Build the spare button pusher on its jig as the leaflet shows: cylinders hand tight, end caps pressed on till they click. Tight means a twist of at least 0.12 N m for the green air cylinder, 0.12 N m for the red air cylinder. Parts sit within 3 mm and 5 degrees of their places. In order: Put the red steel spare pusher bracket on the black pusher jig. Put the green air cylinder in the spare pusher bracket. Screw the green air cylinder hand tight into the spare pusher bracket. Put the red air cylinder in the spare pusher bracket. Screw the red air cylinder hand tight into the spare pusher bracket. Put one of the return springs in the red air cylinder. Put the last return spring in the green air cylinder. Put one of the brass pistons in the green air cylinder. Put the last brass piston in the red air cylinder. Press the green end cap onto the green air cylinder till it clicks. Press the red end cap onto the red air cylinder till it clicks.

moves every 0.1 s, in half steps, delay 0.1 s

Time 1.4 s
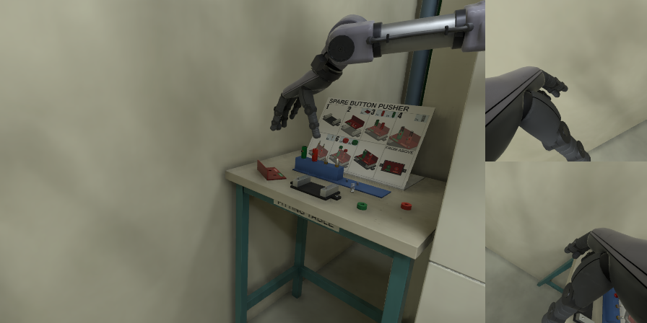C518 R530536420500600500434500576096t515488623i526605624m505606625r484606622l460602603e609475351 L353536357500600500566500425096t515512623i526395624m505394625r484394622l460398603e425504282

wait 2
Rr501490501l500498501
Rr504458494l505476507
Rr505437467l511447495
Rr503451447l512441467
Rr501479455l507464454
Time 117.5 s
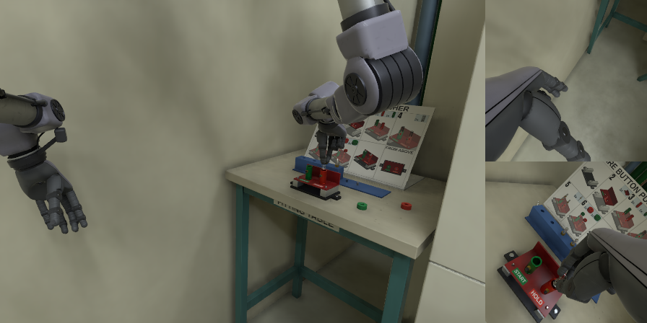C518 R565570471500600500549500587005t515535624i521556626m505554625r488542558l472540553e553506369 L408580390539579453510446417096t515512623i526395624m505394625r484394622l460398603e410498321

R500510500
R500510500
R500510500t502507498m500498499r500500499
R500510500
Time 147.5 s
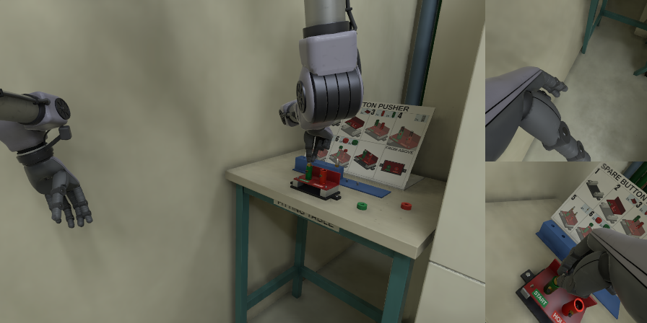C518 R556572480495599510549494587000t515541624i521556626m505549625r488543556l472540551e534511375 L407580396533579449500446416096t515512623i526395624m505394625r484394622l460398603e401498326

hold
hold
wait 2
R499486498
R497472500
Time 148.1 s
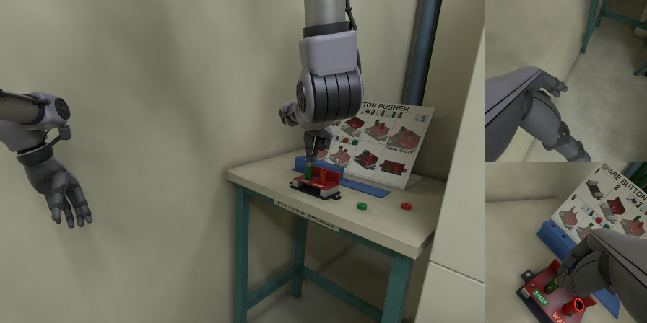C518 R556571480495599509549494587000t515541624i521556626m505549625r488543556l472540551e534511375 L407580396533579449500446416096t515512623i526395624m505394625r484394622l460398603e401498326

R498460501
R500460503
R498460501
R500464500
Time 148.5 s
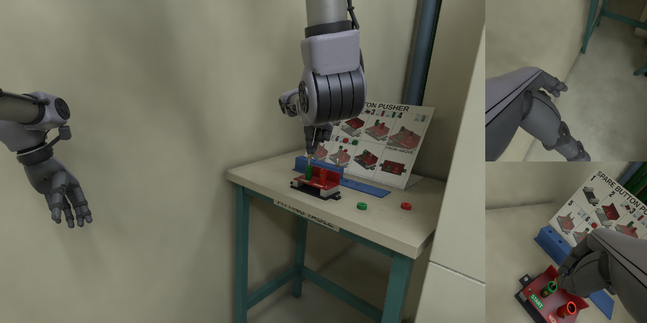C518 R556564480495599510549494587000t515541624i521556626m505549625r488543556l472540551e535511374 L407580396533579449500446416096t515512623i526395624m505394625r484394622l460398603e401498326

R500478500
hold
hold
hold
R500504500503500495500
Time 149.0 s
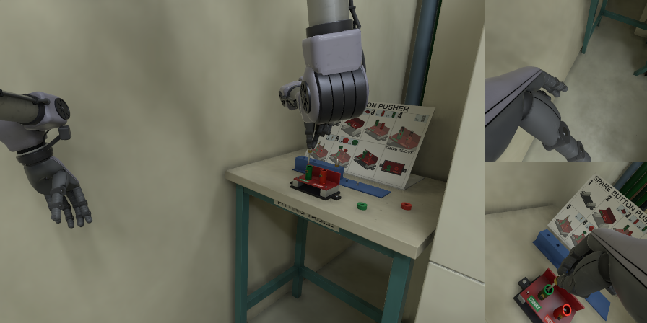C518 R556560480495599509549494587000t515541624i521556626m505549625r488543556l472540551e536511373 L407580396533579449500446416096t515512623i526395624m505394625r484394622l460398603e401498326

R500510500505500488500
R499514498507500486500
R499512498507500489500
R502512499
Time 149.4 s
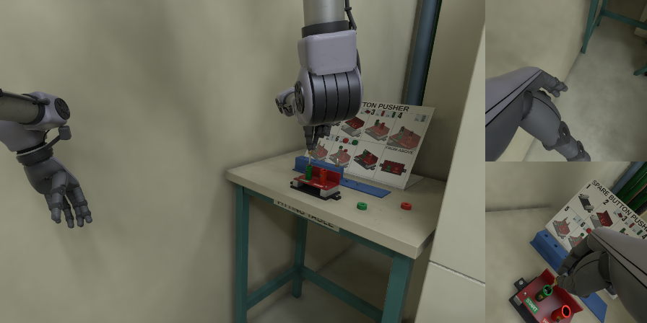C518 R556562480502599513548487587000t515541624i521556626m505549625r488543556l472540551e533511372 L407580396533579449500446416096t515512623i526395624m505394625r484394622l460398603e401498326

R500510500
R500510500502500499500
R500510500
R502512499
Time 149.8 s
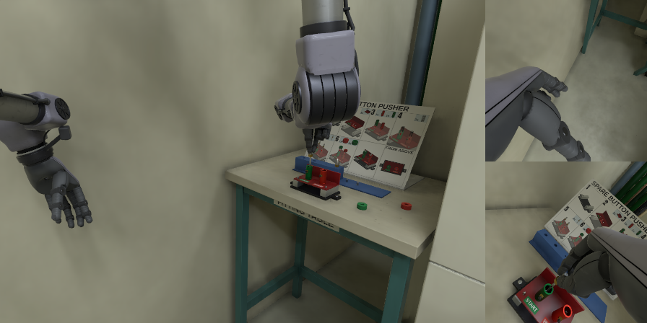C518 R556564480504599514548485586000t515541624i521556626m505549625r488543556l472540551e532511372 L407580396533579449500446416096t515512623i526395624m505394625r484394622l460398603e401498326

R502514499
R499500498
R499498496i499490496
hold
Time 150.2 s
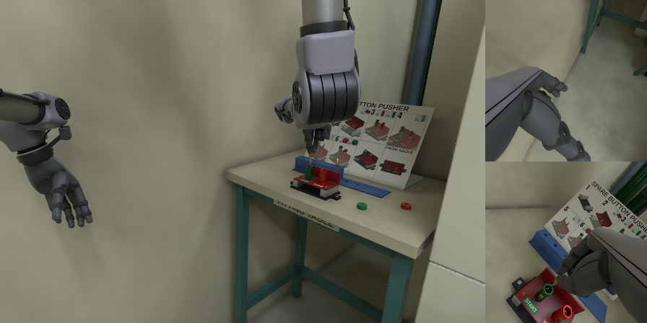C518 R556564480504599515548485586000t515541624i521556626m505549625r488543556l472540551e532511372 L407580396533579449500446416096t515512623i526395624m505394625r484394622l460398603e401498326

hold
Ri499489495
hold
R500496500
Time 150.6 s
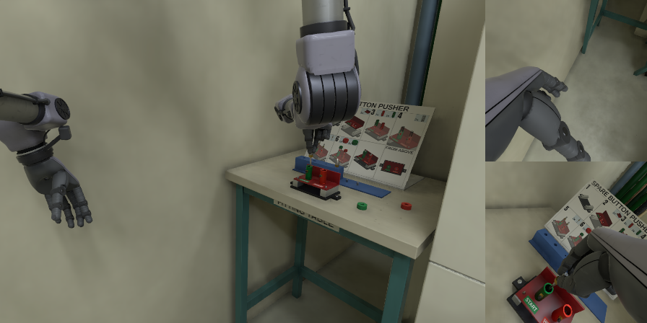C518 R556564480504599515548485586000t515541624i521556625m505549625r488543556l472540551e532511372 L407580396533579449500446416096t515512623i526395624m505394625r484394622l460398603e401498326

R500488500
R500480500
R500476500
R500480500
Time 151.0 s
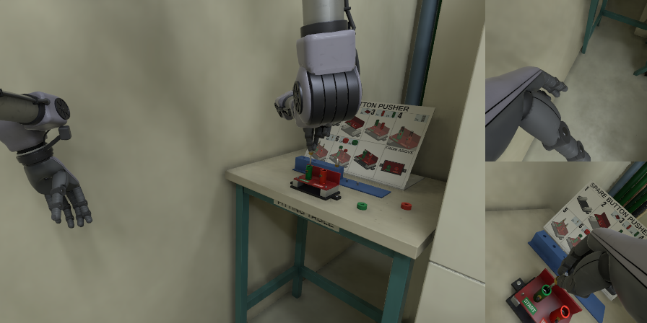C518 R556561480504599515548485586000t515541624i521556625m505549625r488543556l472540551e532511371 L407580396533579449500446416096t515512623i526395624m505394625r484394622l460398603e401498326

hold
hold
hold
R498500501498500501500
R500504503495500504500
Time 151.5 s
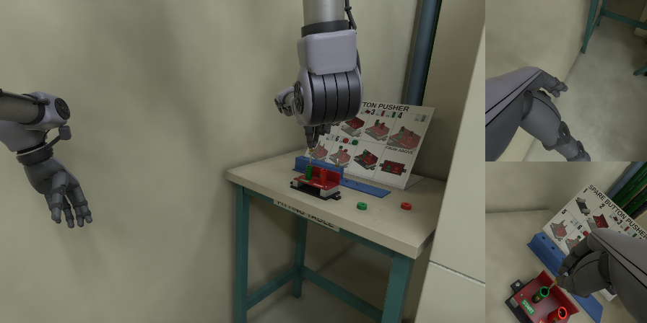C518 R556559480504599514548485586000t515541624i521556625m505549625r488543556l472540551e532511371 L407580396533579449500446416096t515512623i526395624m505394625r484394622l460398603e401498326

R501508504494500505500
R503510503492500506500
R503510500495500507500
R502512499
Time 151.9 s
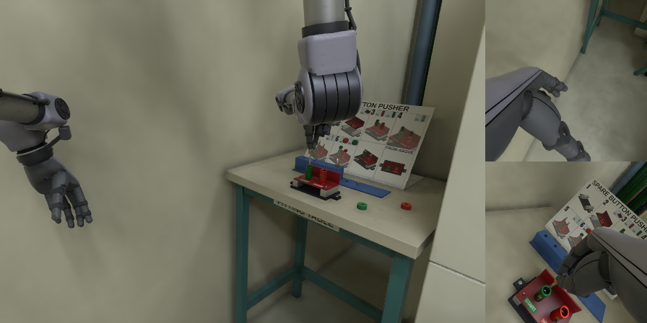C518 R556561481501599511548490587000t515541624i521556625m505549625r488543556l472540551e533511373 L407580396533579449500446416096t515512623i526395624m505394625r484394622l460398603e401498326

R500514500498500501500
R498514501
R500510503
R500510500
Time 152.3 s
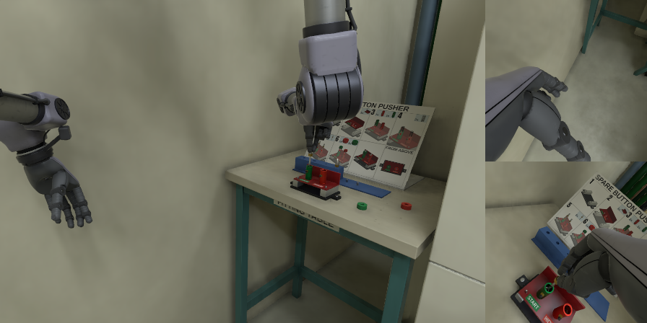C518 R556563481499600509549492587000t515541624i521556625m505549625r488543556l472540551e534511374 L407580396533579449500446416096t515512623i526395624m505394625r484394622l460398603e401498326

R500510500
R500512500
R502512499
R500512497
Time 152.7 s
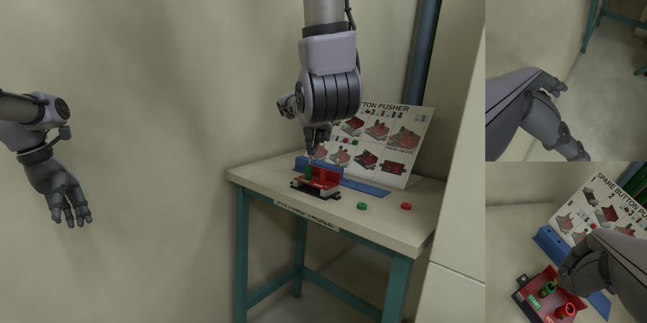C518 R556566481499600509549492587000t515541624i521556625m505549625r488543556l472540551e533511374 L407580396533579449500446416096t515512623i526395624m505394625r484394622l460398603e401498326

R499510498
R500512500
R501512502
R501512502
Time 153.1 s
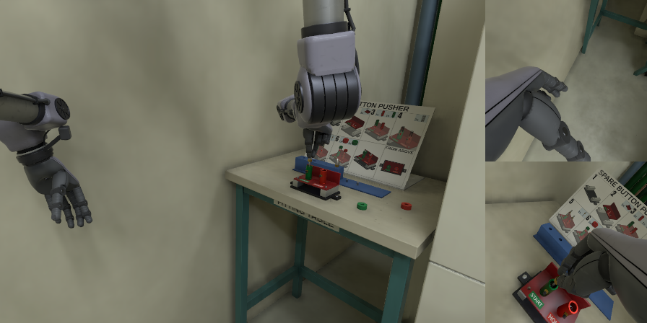C518 R556568480499600509549492587000t515541624i521556625m505549625r488543556l472540551e533511374 L407580396533579449500446416096t515512623i526395624m505394625r484394622l460398603e401498326

R498508501
hold
hold
hold
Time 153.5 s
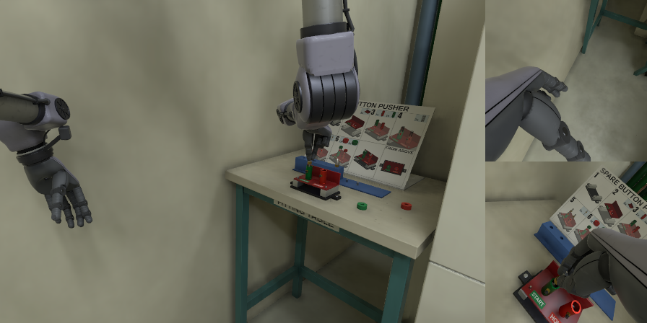C518 R556570481499600509549492587000t515541624i521556625m505549625r488543556l472540551e533511375 L407580396533579449500446416096t515512623i526395624m505394625r484394622l460398603e401498326

hold
R502502499
R502504499
R502504499
R500504500
hold
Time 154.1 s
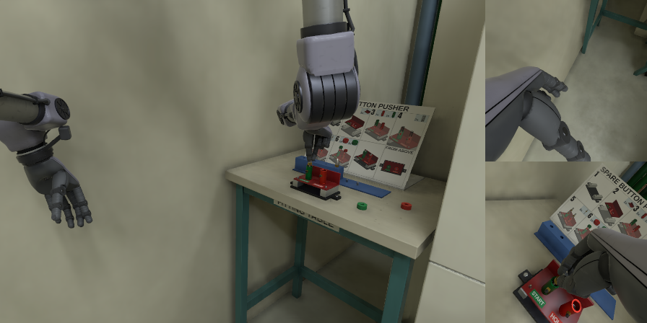C518 R556571480499600509549492587000t515541624i521556625m505549625r488543556l472540551e533511375 L407580396533579449500446416096t515512623i526395624m505394625r484394622l460398603e401498326

R500504500
R500504500
R498504501
R500504500
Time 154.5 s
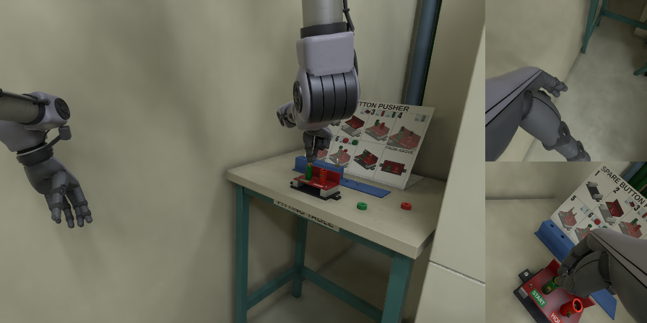C518 R556572480499600509549492587000t515541624i521556625m505549625r488543556l472540551e533511375 L407580396533579449500446416096t515512623i526395624m505394625r484394622l460398603e401498326

R500504500
R502504499
R500504500
R500504500
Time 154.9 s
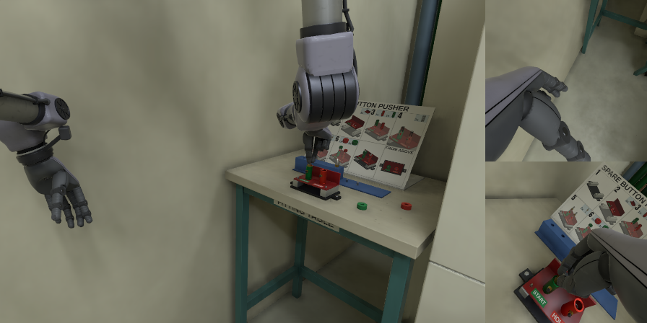C518 R556572480499600509549492587000t515541624i521556625m505549625r488543556l472540551e532511375 L407580396533579449500446416096t515512623i526395624m505394625r484394622l460398603e401498326

R500504500
hold
R500504500
R500504500
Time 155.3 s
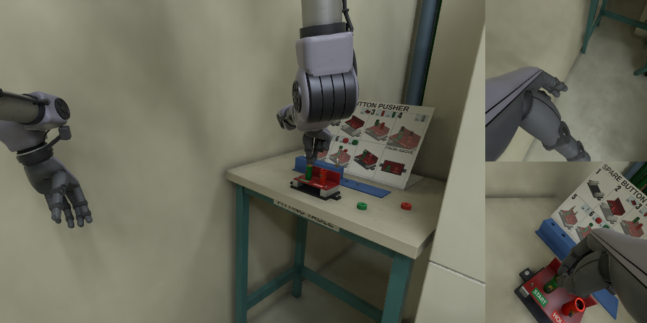C518 R556573480499600509549492587000t515541624i521556625m505549625r488543556l472540551e532511375 L407580396533579449500446416096t515512623i526395624m505394625r484394622l460398603e401498326

R500504500
hold
hold
hold
Rt501506498i499493498
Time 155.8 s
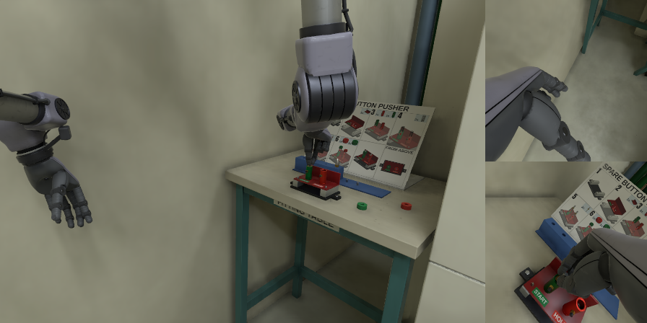C518 R556574480499600509549492587000t515541624i521556625m505549625r488543556l472540551e532511376 L407580396533579449500446416096t515512623i526395624m505394625r484394622l460398603e401498326

Rt500501500i500499500
Rt500499500i500501500
Rm500501500
Rt500499500i500500499m500502500
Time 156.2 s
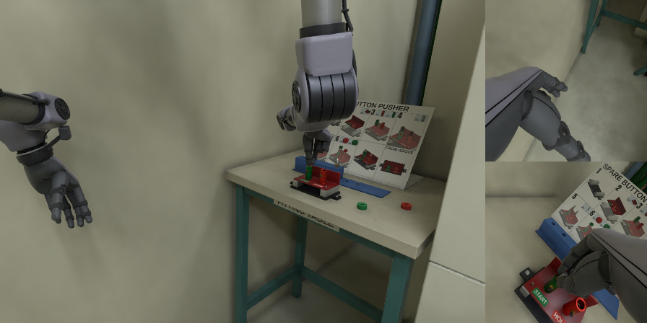C518 R556574480499600509549492587000t515540624i521559626m505549625r488543556l472540551e532511376 L407580396533579449500446416096t515512623i526395624m505394625r484394622l460398603e401498326

Rt500499500i500500499
Rt500495500i500503499m500506500
Rt500493500i501506500m500514501r500498504l500499503
Ri501506500m500515501r500499505l500499504
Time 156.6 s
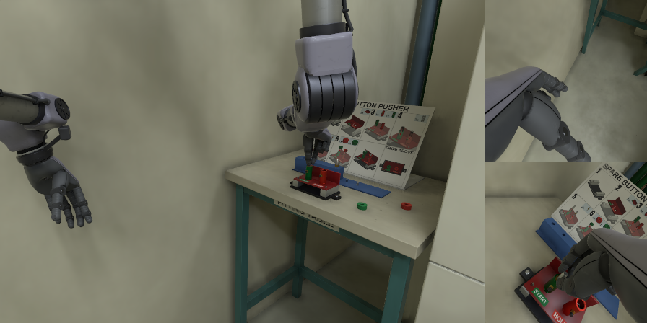C518 R556574480499600509549492587005t515537624i522561625m505553624r488543556l472540551e532511376 L407580396533579449500446416096t515512623i526395624m505394625r484394622l460398603e401498326

Rt500496500i500503500r500500506l500499504
Ri500499500m500501500r500499506l500499505
Ri500497500m500497500l500499504
Rr500499503l500499503
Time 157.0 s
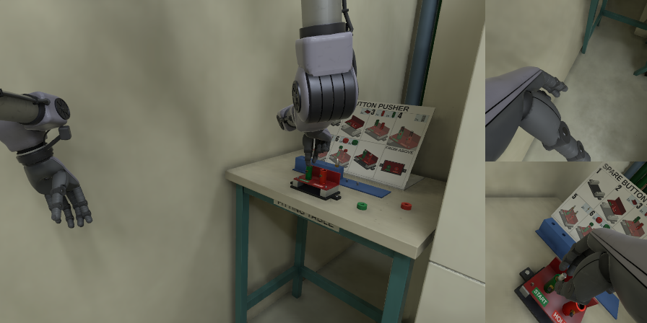C518 R556574480499600509549492587018t515532624i522565625m505564625r489541564l473538557e532511376 L407580396533579449500446416096t515512623i526395624m505394625r484394622l460398603e401498326

hold
Rl500500501
R500492500t500496500i500503500m500504500
R499474498
R508460504m500503500
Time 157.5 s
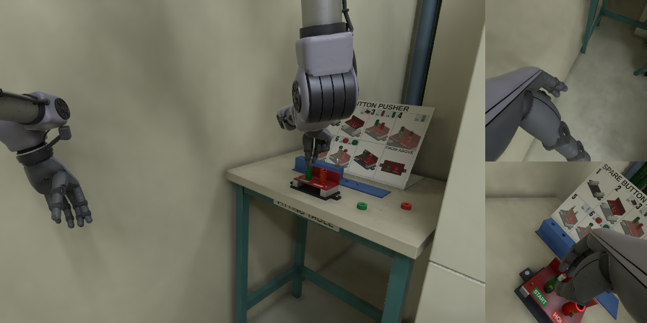C518 R556573480499600509549492587020t515530624i522564625m505564625r489540566l473538559e532511375 L407580396533579449500446416096t515512623i526395624m505394625r484394622l460398603e401498326

R525454518497500500500
R548462535494500500500
R564482551493500501500
R574502558493500501500
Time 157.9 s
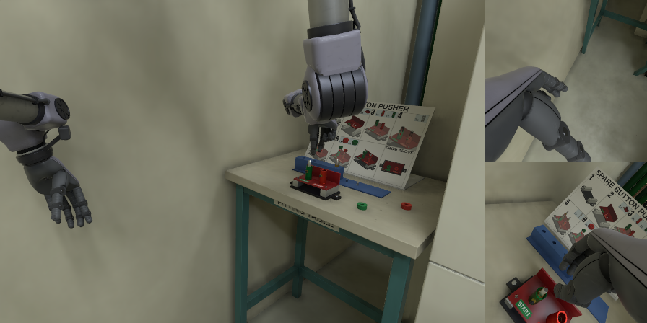C518 R563565485499600507549494587023t515528624i522566625m505566625r489540566l473538559e537511378 L407580396533579449500446416096t515512623i526395624m505394625r484394622l460398603e401498326

R579510559494500500500
R579510559493500498500
R575510555493500498500
R561512548
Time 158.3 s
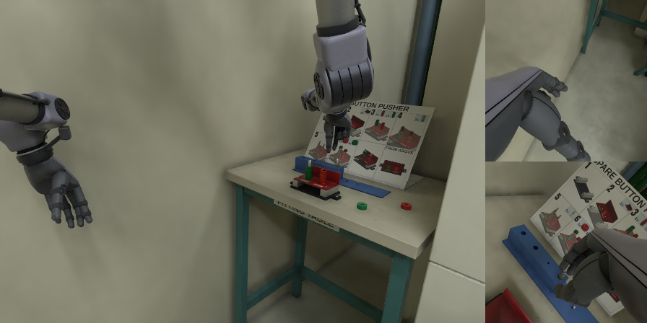C518 R579567497499600502548499587023t515528624i522566625m505566625r489540566l473538559e546506394 L407580396533579449500446416096t515512623i526395624m505394625r484394622l460398603e401498326

R541522531497500500500
R520526515
R505518503499502498500
hold
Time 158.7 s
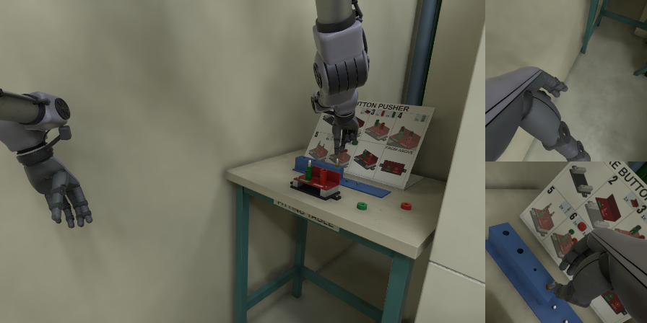C518 R586571502499600500548501587023t515528624i522566625m505566625r489540566l473538559e549502407 L407580396533579449500446416096t515512623i526395624m505394625r484394622l460398603e401498326

hold
hold
R500518500
R502534499498500501500
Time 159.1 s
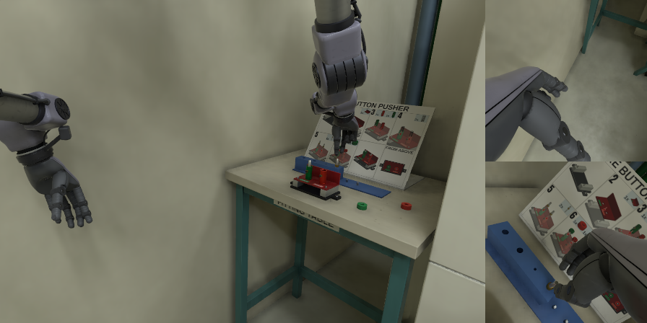C518 R586571502500600500549500587023t515528624i522566625m505566625r489540566l473538559e548502407 L407580396533579449500446416096t515512623i526395624m505394625r484394622l460398603e401498326

R500538497
R499530498498500501500
hold
R498506501
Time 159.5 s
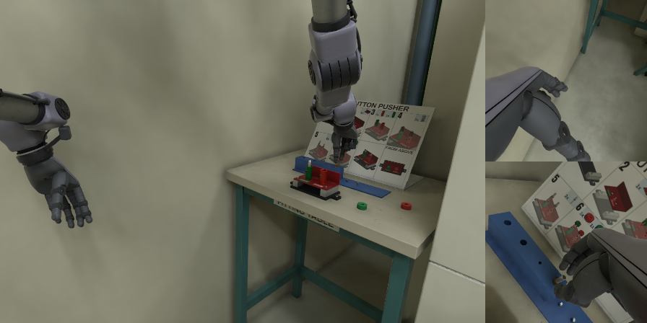C518 R586579502499600498549502587023t515528624i522566625m505566625r489540566l473538559e547501411 L407580396533579449500446416096t515512623i526395624m505394625r484394622l460398603e401498326

hold
Ri500499500m500499500
Rt500504500i500496500m500495500
hold
Ri500496500m500495500
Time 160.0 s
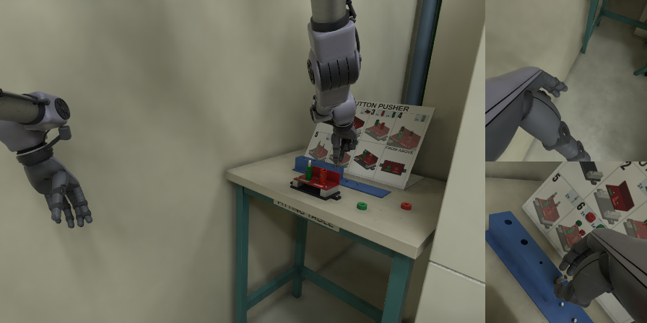C518 R586579502499600498549502587021t515529624i522564625m505564625r489540566l473538559e546500411 L407580396533579449500446416096t515512623i526395624m505394625r484394622l460398603e401498326

Rt500503500i500496500m500495500
Ri500496500m500495500
Rt500503500i500496500m500495500
Rt500503500i500496500m500495500
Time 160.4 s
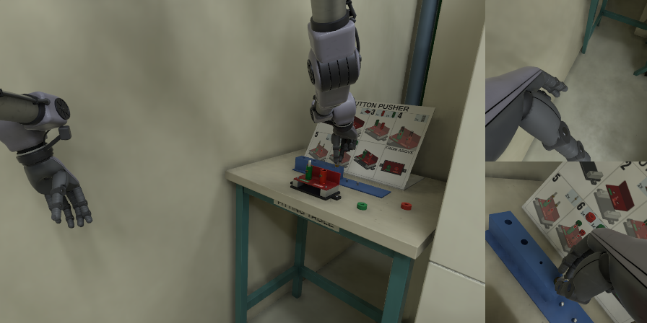C518 R586579502499600498549502587011t515533624i522559625m505558625r489540566l473538559e546500411 L407580396533579449500446416096t515512623i526395624m505394625r484394622l460398603e401498326

Rt500503500i500495500m500495500
Rt500503500i500495500m500496500
Rt499500500m500499500
Rt500505499i500498499m500497498
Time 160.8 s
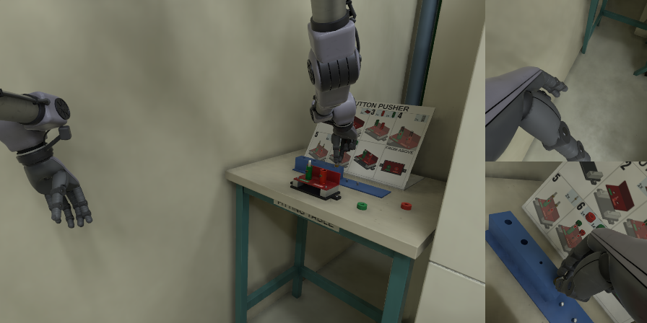C518 R586579502499600498549502587003t515536624i521554626m505553626r489540566l473538559e546500411 L407580396533579449500446416096t515512623i526395624m505394625r484394622l460398603e401498326

Rt501510497i500497498m500495497r500500497l500500498
Rt502512496i500496498
Rt501510496r500500497l500500497
R500496500t501510497i499493498m500494498r500500497
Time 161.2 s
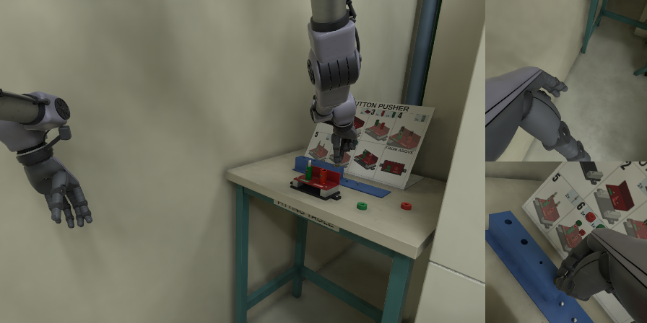C518 R586579502499600498549502587000t515538624i521554625m505552625r489540563l473538558e546500411 L407580396533579449500446416096t515512623i526395624m505394625r484394622l460398603e401498326

R500484500t500507498i499494498m500495498l500500498
R502468499r500500497l500500498
R502444499t501508497r500501497l500500498
R498428494t501509497m500496498l500501498
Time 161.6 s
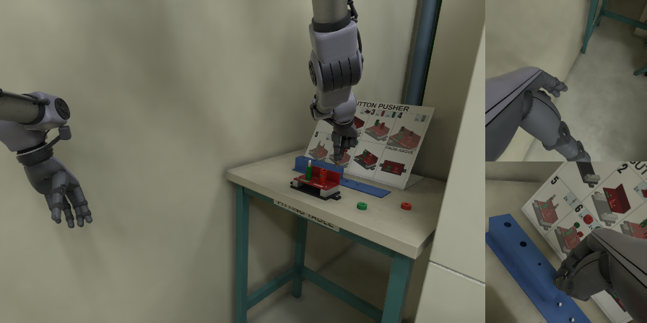C518 R586575502499600499549502587000t515537624i521554625m505551625r489540560l473538555e547501409 L407580396533579449500446416096t515512623i526395624m505394625r484394622l460398603e401498326

R485428476502498499500
R466444450504498499500t501510497r500501498l500501498
R452464430506500500500t501512496i500494497m500495497l500501498
R449476423506500500500t501513496i499493497m500494497
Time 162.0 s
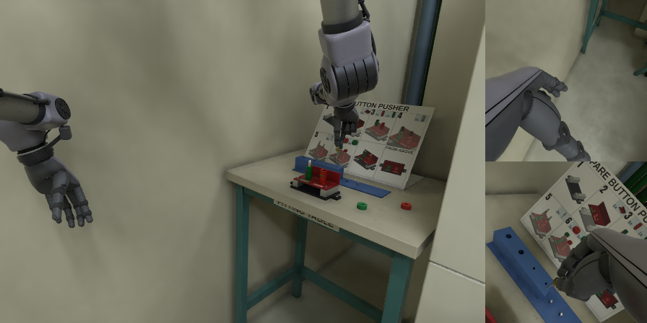C518 R583562497500600500548500587000t515537624i521554625m505551625r488542557l473539553e551504397 L407580396533579449500446416096t515512623i526395624m505394625r484394622l460398603e401498326

R446480420504500499500r500501499l500501499
R443480420504500499500
R445482421506500500500
R451488426
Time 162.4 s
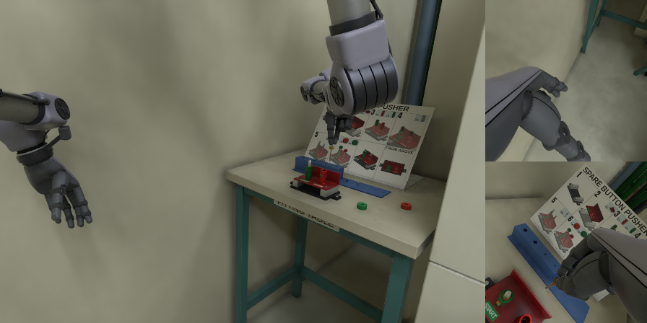C518 R572557481501600504549496587000t516538624i521554625m505551625r488543556l472540551e549507376 L407580396533579449500446416096t515512623i526395624m505394625r484394622l460398603e401498326

R469508448
R484526474501500502500
R494524492t500510497i499493498m500495498
R499510498t500507497i500494498m500496498
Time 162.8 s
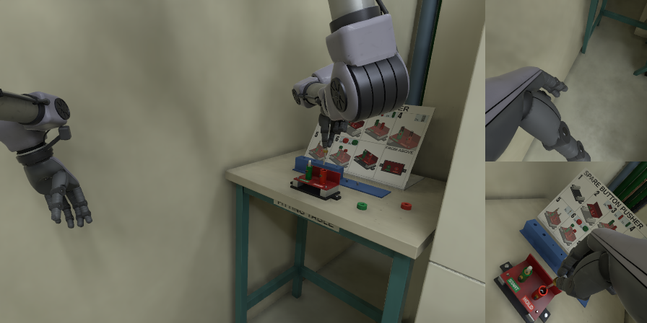C518 R565557470501600506549494587000t516538624i521554625m505551625r488543556l472540551e545508364 L407580396533579449500446416096t515512623i526395624m505394625r484394622l460398603e401498326

hold
hold
Ri500495498
R500504503499500498500
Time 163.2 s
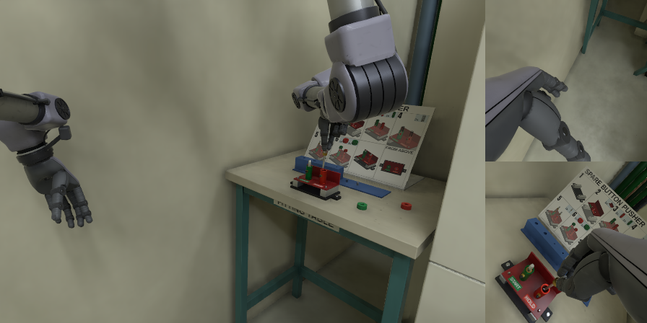C518 R565559470501600507549494587000t515537624i521553625m505551625r488543556l472540551e545508364 L407580396533579449500446416096t515512623i526395624m505394625r484394622l460398603e401498326

R501508504496500498500
R501510507
R504508507496500498500
R504510505
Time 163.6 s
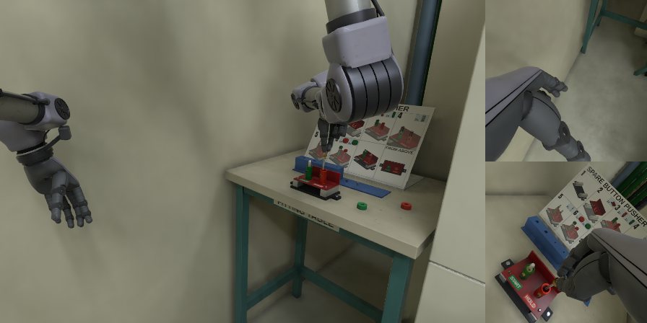C518 R565560471501600505549495587000t515537624i521553625m505551625r488543556l472540551e544508366 L407580396533579449500446416096t515512623i526395624m505394625r484394622l460398603e401498326

R503512503497500500500
R501510502
R500508503
R500510500
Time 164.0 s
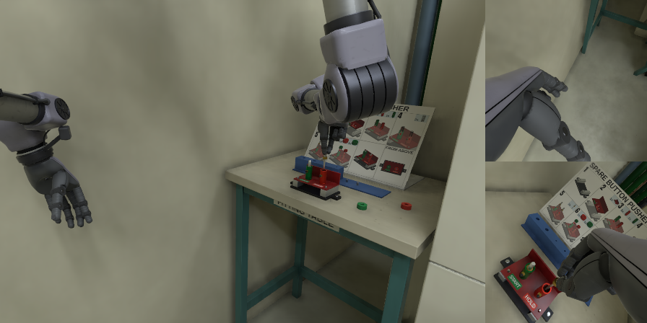C518 R565562471502600503549497587000t515537624i521553625m505551625r488543556l472540551e543509367 L407580396533579449500446416096t515512623i526395624m505394625r484394622l460398603e401498326

R500510500
R502510499
R500510500
R500512500
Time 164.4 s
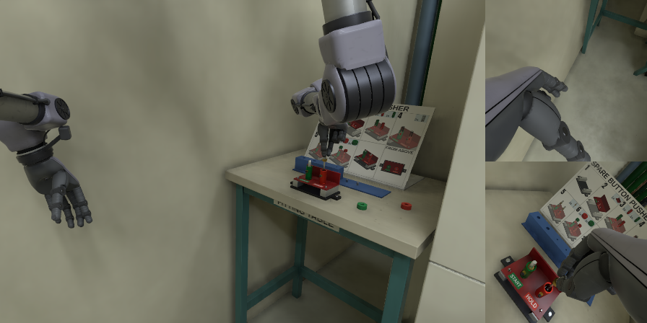C518 R565564471502600503549497587000t515537624i521553625m505551625r488543556l472540551e543509368 L407580396533579449500446416096t515512623i526395624m505394625r484394622l460398603e401498326

R500510500
R500510500
R500510500
R500512500
